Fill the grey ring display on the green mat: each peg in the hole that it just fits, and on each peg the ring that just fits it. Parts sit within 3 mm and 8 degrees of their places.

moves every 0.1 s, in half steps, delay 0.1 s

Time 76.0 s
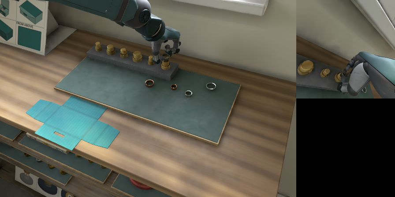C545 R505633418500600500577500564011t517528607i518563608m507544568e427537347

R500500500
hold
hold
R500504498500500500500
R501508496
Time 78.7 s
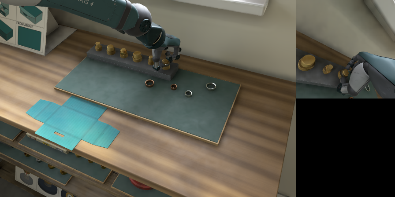C545 R506638417500600500577500564016t517524607i518566608m507544568e428539348

R564488458500512500500t500498499
R582496446500516500500i499501500m500500503
R589500440500516500500
R589506440500516500500m500500501
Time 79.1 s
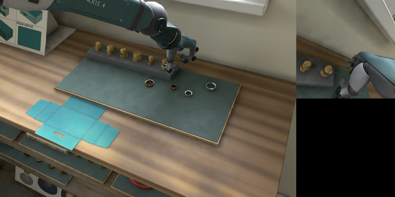C545 R518635410500600500582500557024t517519606i517574607m507543573e433541345

R584508445500514500500
R562516459500510498500
R541522472500506498500
R518520488
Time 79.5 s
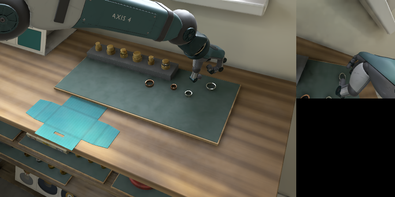C545 R533637400499600500587501550024t517520606i516574607m507543574e441549342

R507516494
hold
hold
hold
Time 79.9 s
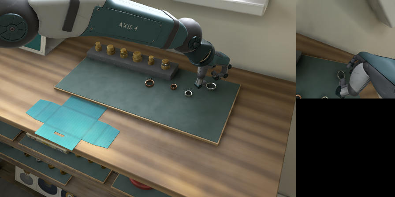C545 R537641398500600500588500548024t517520606i516574607m507543574e443551342

R500512500
R500524500
R500528502
R499524502
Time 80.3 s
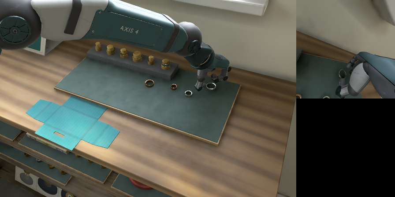C545 R537643398500600500588500548024t517520606i516574607m507543574e443552342

R499516502
R500510500
hold
hold
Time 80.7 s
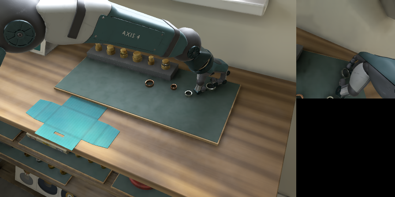C545 R537647398500600500588500548024t517520606i516574607m507543574e444554343

hold
R500502500t500504500i500495500
R502504501
Ri500495500
Rt500503500i500495500
hold
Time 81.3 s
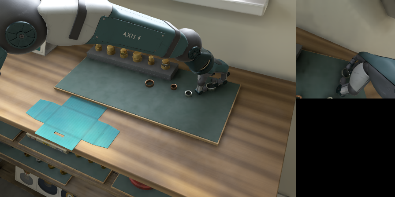C545 R537647398500600500588500548019t517523606i517570607m507543574e445555343

Rt500502500i500495500
Rt500503500i500498500
Rt500499500
Rt500501499i500497499m500500498
Rm500500497
R500498498t501504499i501496499m500500497
R500486498m500500497
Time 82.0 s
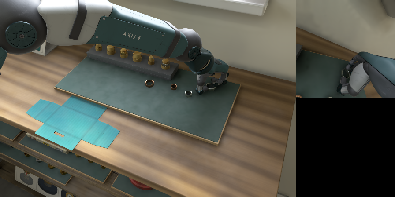C545 R537647398500600500588500548014t517525606i517565607m507544572e445555343

R500468500m500500497
R493440506m500500497
R478420513500496500500t499501500i500497499m500500497
R449430528500492500500m500500499
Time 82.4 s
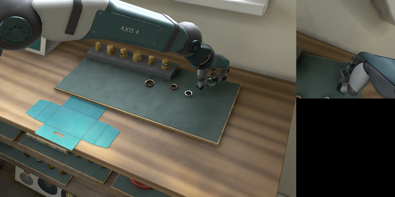C545 R537641398500600500588500548013t518527606i518566608m507544568e443551342

R424458544500488500500
R410482554500486500500
R406494555500484500500
R405500557499484502500
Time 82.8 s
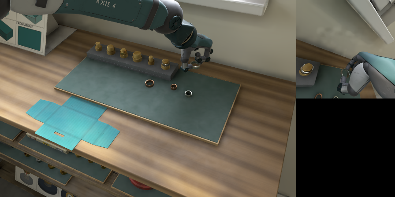C545 R523631406501600500584499555013t517526607i517566608m507544567e434541343

R403500558499482502500
R403498558500482500500
R405498557500482500500
R406500557500484502500
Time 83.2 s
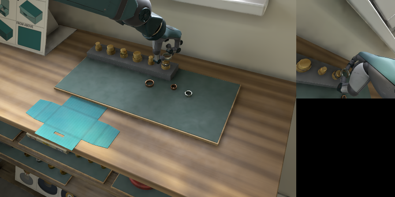C545 R503630417501600500576500565013t517526607i517566608m507544567e425534346

R414502553500484502500
R430504543500486500500
R450506532500490500500
R472510519
